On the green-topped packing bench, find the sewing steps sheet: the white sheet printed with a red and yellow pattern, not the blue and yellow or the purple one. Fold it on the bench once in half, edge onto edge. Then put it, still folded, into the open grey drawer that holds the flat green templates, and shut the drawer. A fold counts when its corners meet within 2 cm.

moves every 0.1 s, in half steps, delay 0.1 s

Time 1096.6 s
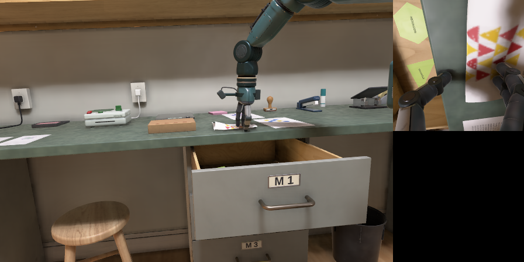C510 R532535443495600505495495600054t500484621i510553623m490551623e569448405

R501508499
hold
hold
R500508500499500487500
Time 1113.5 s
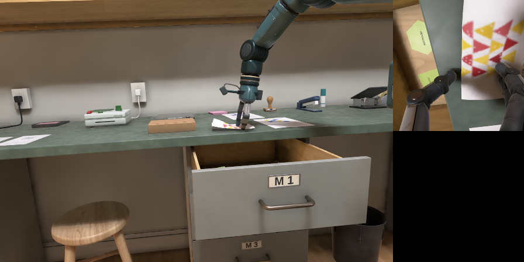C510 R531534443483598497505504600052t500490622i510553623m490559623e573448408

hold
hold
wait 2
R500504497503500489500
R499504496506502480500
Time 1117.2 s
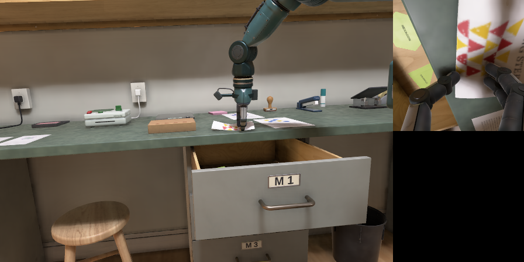C510 R531535443501599514513486598030t500495621i510540623m490539623e566448403

R500500497510506493500
hold
R504502499
hold
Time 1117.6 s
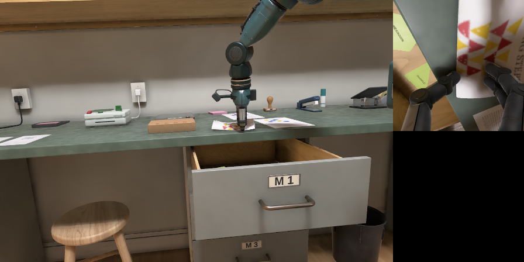C510 R531535443505598519515480597030t500495620i510540623m490539623e563447400

hold
R501500499t500499501i500509500m500509500
Ri500512500m500511500
Rm500511500
Rt500499501
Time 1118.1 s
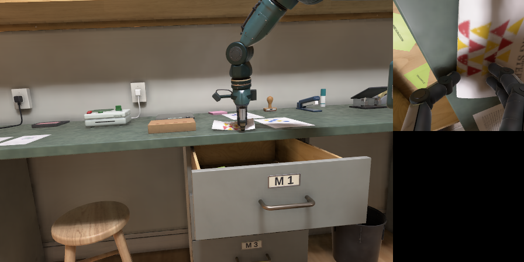C510 R531535443505598519515480597038t500495621i510548624m490547623e563447400

hold
Rt500498502
Rt500497502
Rt500496502
Rt500496501
Rt500496500
Rt500496500
Rt500496500
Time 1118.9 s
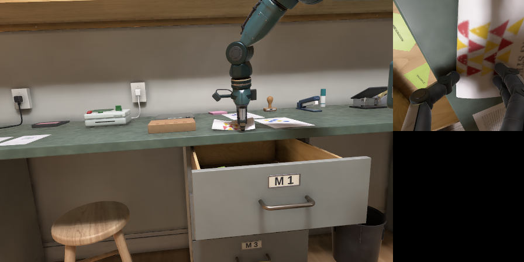C510 R531535443505598519515480597043t500494621i510551623m490551623e563447400

Rt500497500
Rt500499500
Rt500501501
R504500499489500503500t500503501
R504500501476500504500t500505502
R503498503470500504500t500505501
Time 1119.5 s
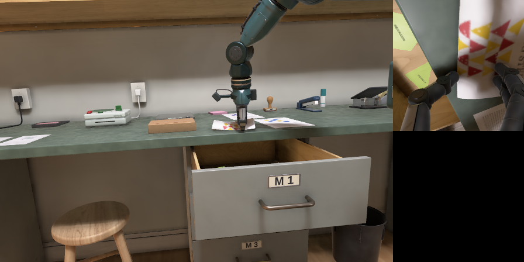C510 R531535443505599516515484597043t500494621i510551623m490551623e564448401

R501496501470500504500t500502500
R501498499480500503500t500499499
hold
Rt500498499
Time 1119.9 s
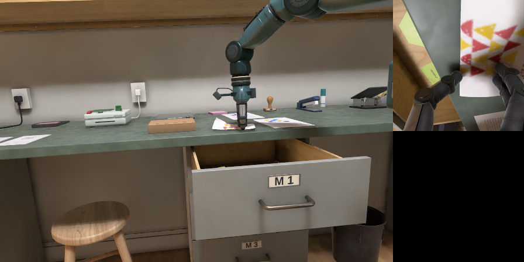C510 R531534443502600496516503599040t500498622i510552623m490551623e565455406

hold
hold
hold
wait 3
R501500499
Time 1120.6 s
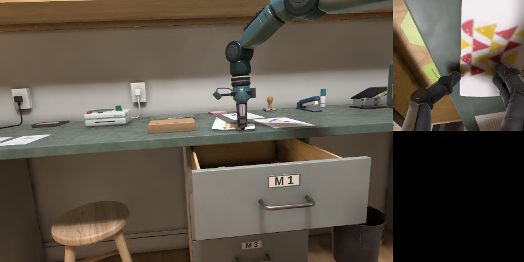C510 R531534443502600496516504599042t500496621i510552623m490551623e565455406

R500500500
hold
hold
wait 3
R503496497501500501500
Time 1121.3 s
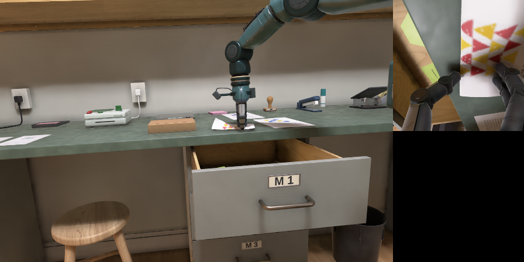C510 R531534444502600496516504599042t500496621i510552623m490551623e565455406

R503490497504500504500
R503484497506500503500
R503480497507500501500
R501480499507500501500
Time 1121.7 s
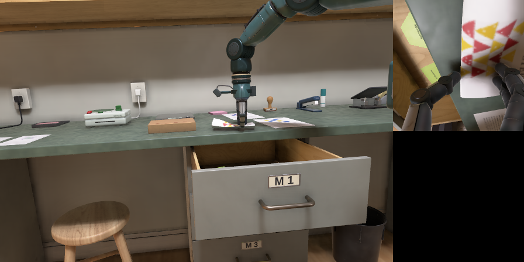C510 R531532444500600499516501599042t500496621i510552623m490551623e566452406

R501480499506500500500
R501480499506500500500
R501482499506500500500
R501490499
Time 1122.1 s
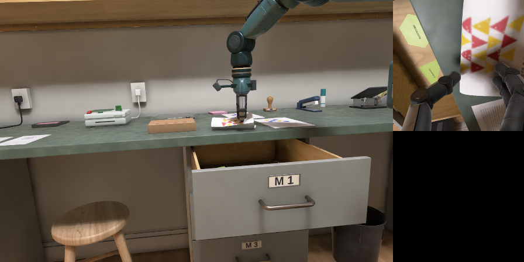C510 R531527444500600503516497599042t500496621i510552623m490551623e567447404

hold
hold
hold
R501500504501500499500
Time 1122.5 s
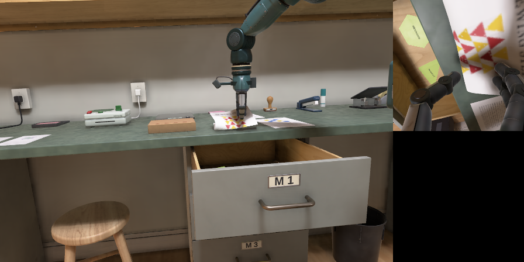C510 R530526444500600505516495599042t500496621i510552623m490551623e567446403

R500500511
R500500514
R500500511503500500500
R500500508
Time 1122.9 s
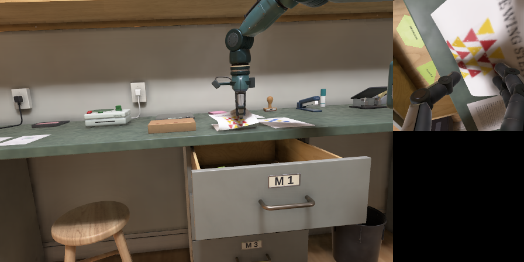C510 R530526447501600505516495599042t500496621i510552623m490551623e566449404

R500500506
hold
R503502500
hold
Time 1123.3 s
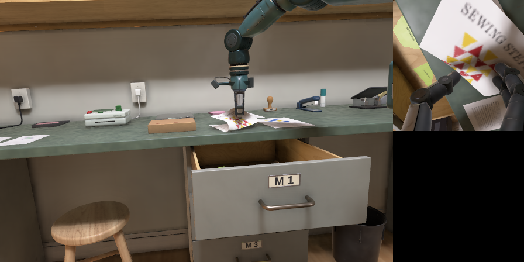C510 R530526448501600506516494599042t500496621i510552623m490551623e566450405

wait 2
Rt500490502
Rt500482502
Rt500482501
Rt500486500
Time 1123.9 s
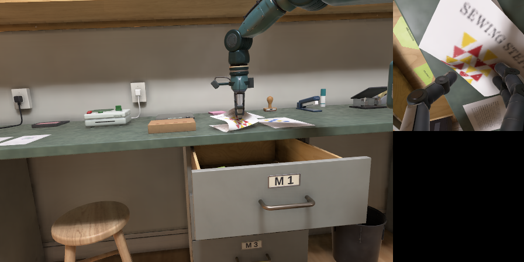C510 R530526448501600506516494599050t500488622i510552623m490551623e566450405

hold
hold
hold
hold
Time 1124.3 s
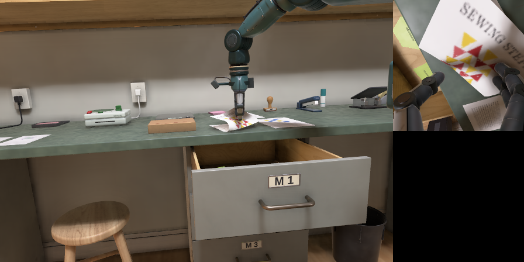C510 R530526448501600506516494599063t500474622i510552623m490551623e566450405

hold
R507500493501486501500
R513502490501470501500
R514504489503464500500
R514504489503464500500
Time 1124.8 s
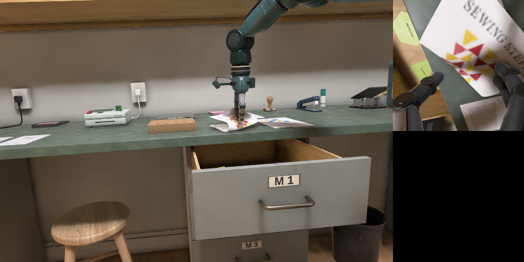C510 R531526447500600507505493600063t500474622i510552623m490551623e567447404

R513504490501466501500
R514504492501466501500
R513504493503464500500
R513504493503464500500
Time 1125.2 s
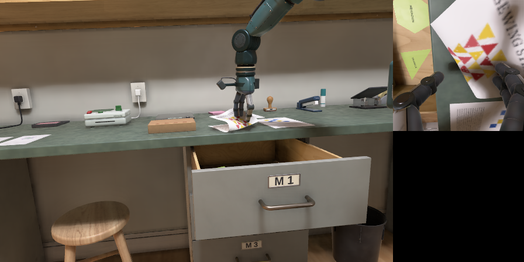C510 R533527446497600508478491597063t500474622i510552623m490551623e570444404

R513504496501466501500
R513504496501466501500
R510504496501472499500
R507502499501482499500
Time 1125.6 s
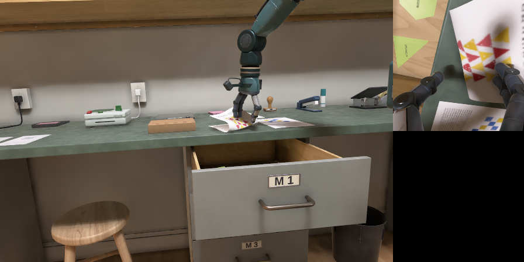C510 R535528445495599509452489587063t500474622i510552623m490551623e573442404

R504500499500490500500
hold
hold
hold
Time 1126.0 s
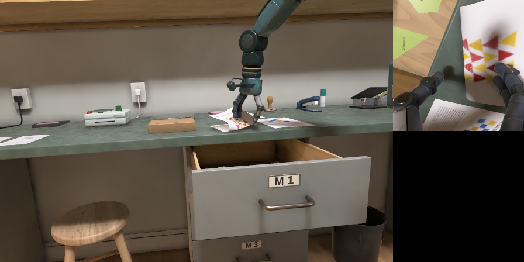C510 R536528445494599509444490582063t500474622i510552623m490551623e573442404

Rt500490500
Rt500476500
Rt500487502
Rt500492502
Rt500496502
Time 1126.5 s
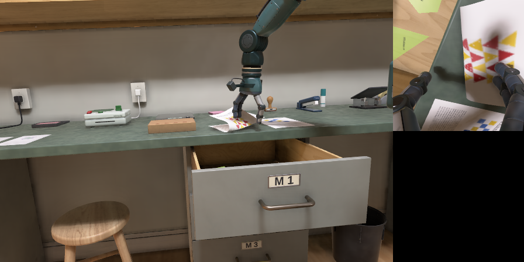C510 R536528445494599509445490583080t500457624i510552623m490551623e573442404

Rt500494501
Rt500492500
Rt500491499
Rt500491499
Rt500492499
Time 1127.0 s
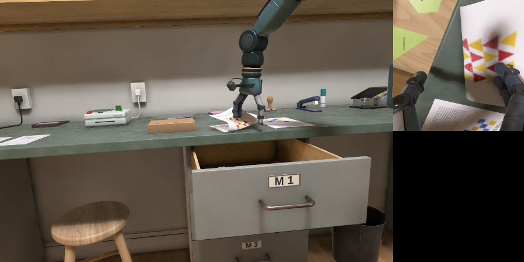C510 R536528445494599509445490583088t500449625i510552623m490551623e573442404

Rt500492498
Rt500492498
R501502499t500493498
R500508500497502503500
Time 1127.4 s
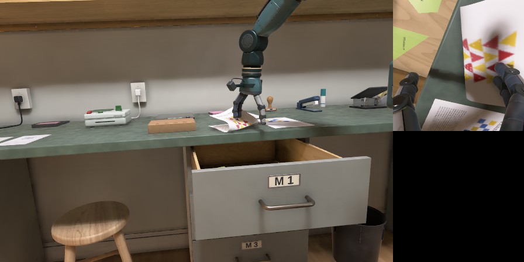C510 R536528445494599509445490583098t500439623i510552623m490551623e573442404

R497514503496502504500
R497518503493502504500
R496516501493502504500
R497516503494502503500
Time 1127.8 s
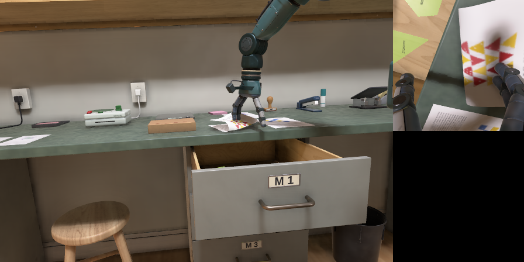C510 R535530446492600505446491584103t500434622i510552623m490551623e573445406

R499516501497502503500
R500514500
R501512501
R501508501
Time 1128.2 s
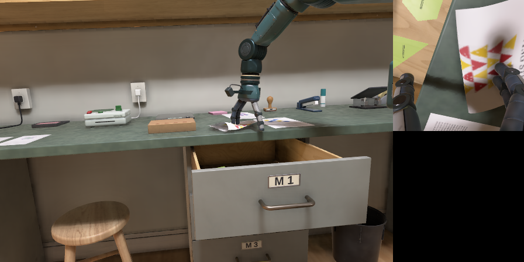C510 R534534446491600503447493585103t500434622i510552623m490551623e573448408

R501506499
hold
hold
hold
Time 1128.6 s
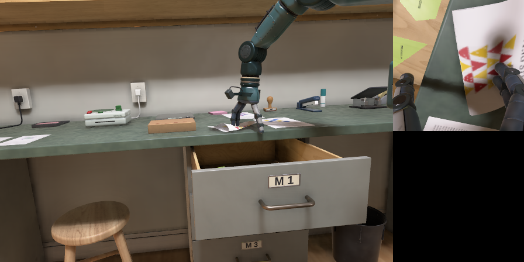C510 R534535446490599503447493585103t500434622i510552623m490551623e572449408

hold
hold
R501502499503500497500
R500502497503500494500
R500502494504504493500
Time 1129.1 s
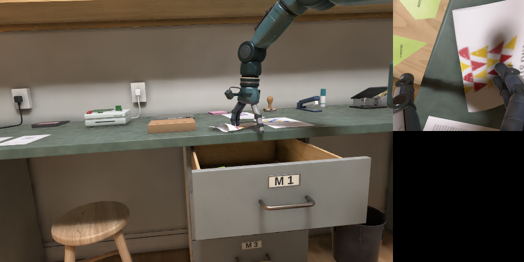C510 R534535446493600504447493584103t500434622i510552623m490551623e571449407

R501502493504508493500
R500502486500514494500
R499500479497522497500
R499498479499526499500
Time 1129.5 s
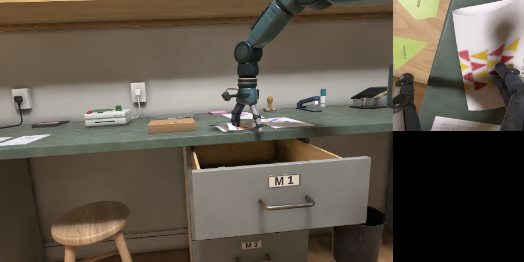C510 R534535444497600505456494590103t500434622i510552623m490551623e569449406

R497498480497526500500
R497500480497526500500
R497500480497526500500
R497500480496526499500
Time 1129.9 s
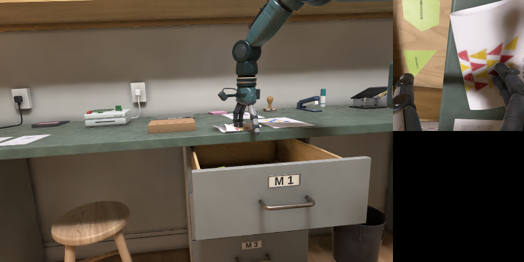C510 R533535440498600504473496596103t500434622i510552623m490551623e568447404

R499500482496526499500
R497500483497526500500
R497498483497524500500
R497500486497520500500
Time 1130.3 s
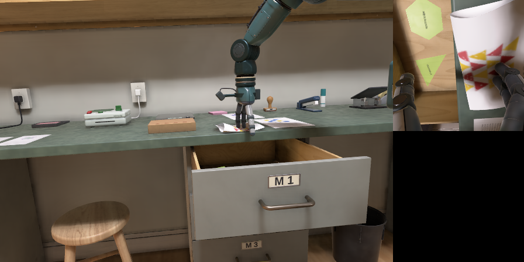C510 R532535437499600501493499600103t500434622i510552623m490551623e567446403

R499500490499514499500
R501500493500508500500
hold
hold
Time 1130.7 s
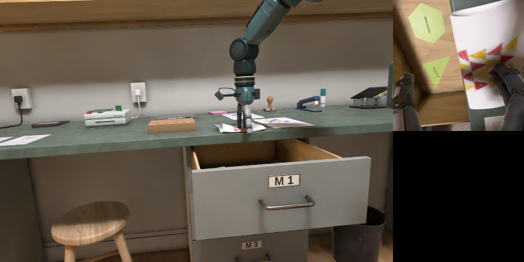C510 R531535435500600501502499600103t500434622i510552623m490551623e566446402

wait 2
Ri500486501m500486501
hold
Ri500487500m500487500
Ri500493499
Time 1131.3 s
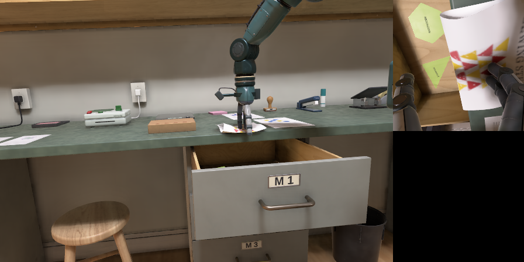C510 R531534435500600501502499600092t500434622i510541624m490540624e566445402

R501502499
hold
hold
hold
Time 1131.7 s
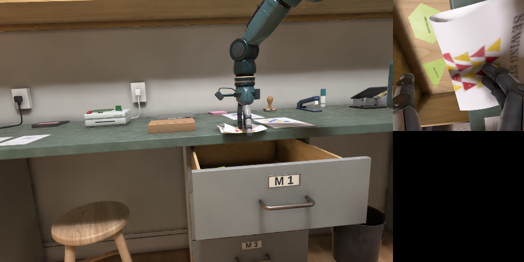C510 R531535435500600501502499600088t500435622i510536623m490536623e566446402

hold
hold
Ri500484500m500484500
hold
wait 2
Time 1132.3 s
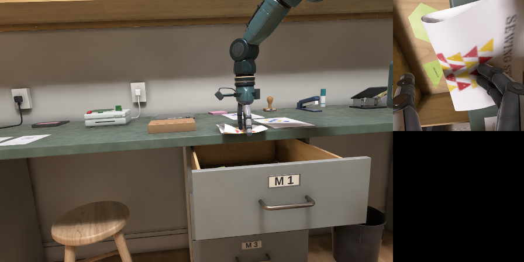C510 R531535435500600501502499600076t500435622i510524623m490524624e566446402

hold
hold
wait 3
Rt500499500i500489501m500488500
hold
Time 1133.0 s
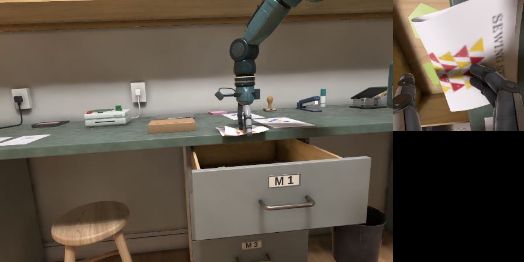C510 R531535435500600501502499600072t500434621i510520623m490521624e566446402

Rt500500499i500488500m500488500
Rt500501500m500493499
hold
hold
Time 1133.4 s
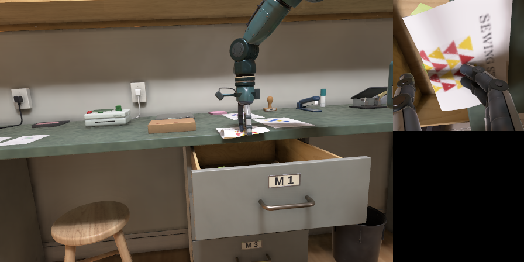C510 R531535435500600501502499600059t500434621i510508623m490508623e566446402

hold
Rt500499500
hold
hold
R503502497507500499500t500501500
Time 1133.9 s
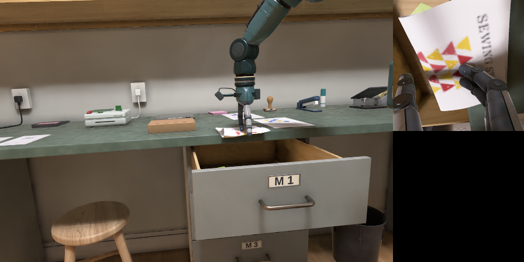C510 R531535435500600501502499600060t500433621i510507623m490507623e566446402

R503502497516498499500
R503502494523498500500
R503502494528498500500
R501502496531498500500t500499500
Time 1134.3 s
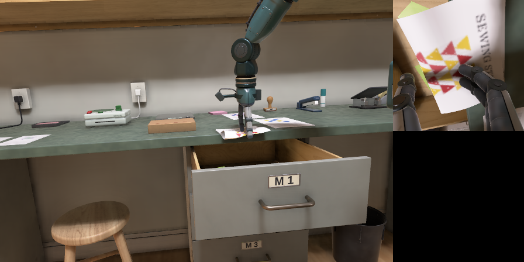C510 R532535435500599514501486599058t500434621i510507623m490507623e565443399

R501504496533498499500
R503504494533498499500
R503504494531498500500t500501500
R503504494531498500500
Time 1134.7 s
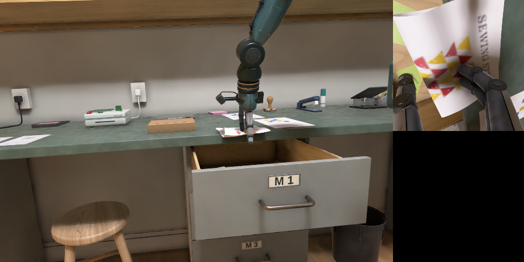C510 R532535434500593537499463593059t500433621i510507623m490507623e562439393

R503504497533498499500
R503504497533498499500t500499500
R501504496531498500500
R501504496531498500500
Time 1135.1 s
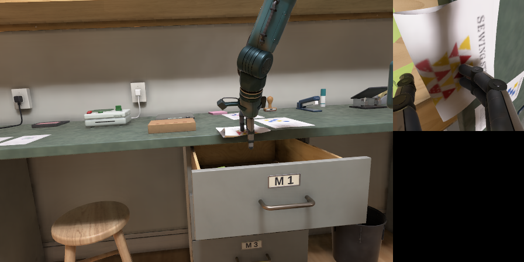C510 R532536434500582558497442582059t500434621i510507623m490507623e560441389

R503506497531498500500t500501500
R503506497531498500500
R503506497531498500500
R501504499533496499500
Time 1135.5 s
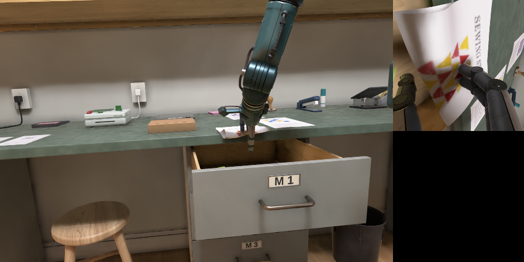C510 R532536434499566575495425566058t500434622i510507623m490507623e557448384

R501504499531496500500t500499500
R503504497525498500500
R503504497518500499500
Rt500501500
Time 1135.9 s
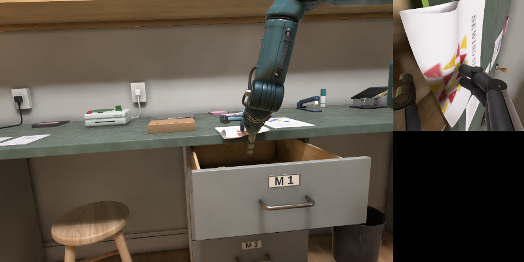C510 R532537434498549587494413549059t500433621i510507623m490507623e554456380

R501502499503500500500
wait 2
Rt500499500
Rt500507500
Rt500515504
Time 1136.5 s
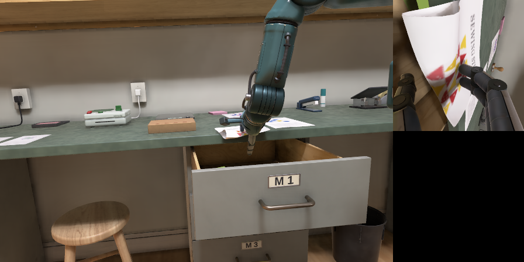C510 R532537434498547588493412546059t500434621i510507623m490507623e553458379

Rt500526507
Rt500530504
Rt500526501
Rt500517498
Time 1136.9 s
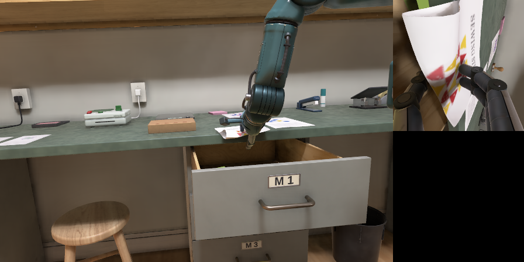C510 R532537434498547588493412547035t500458628i510507623m490507623e553458379

Rt500513496
Rt500511495
hold
Rt500504498
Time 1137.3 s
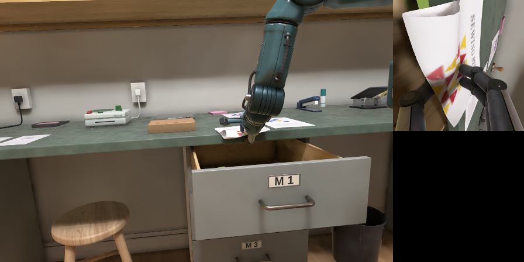C510 R532537434498547588493412547013t500480623i510507623m490507623e553458379

hold
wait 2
R503500497
R503500494
R503500494
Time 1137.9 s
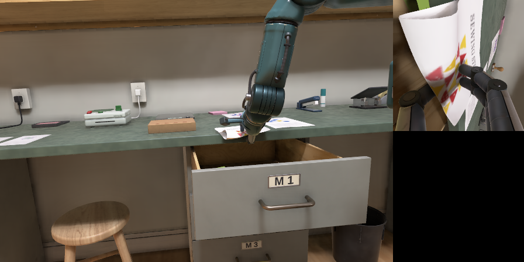C510 R532537434498547588493412547011t500482622i510507623m490507623e553458379

R501500493
hold
hold
hold
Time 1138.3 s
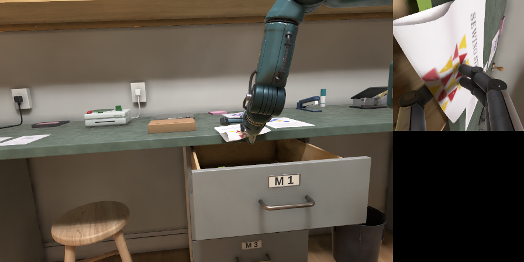C510 R532537433498547588493412547011t500482622i510507623m490507623e553458379

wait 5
Rt500513499i500497498m500497498
hold
hold
hold
hold
